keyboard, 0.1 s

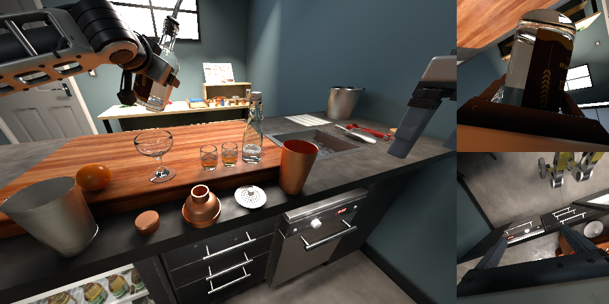R 318 106 217, 0 100 0, -98 0 -20, 110. L -191 10 477, -7 26 96, -85 -52 7, 91. Head -11 29. Camera 295, 0 48 88, 100 0 0

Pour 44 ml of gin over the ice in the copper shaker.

L> d12 f3 s8 i1 e1 j4 x8
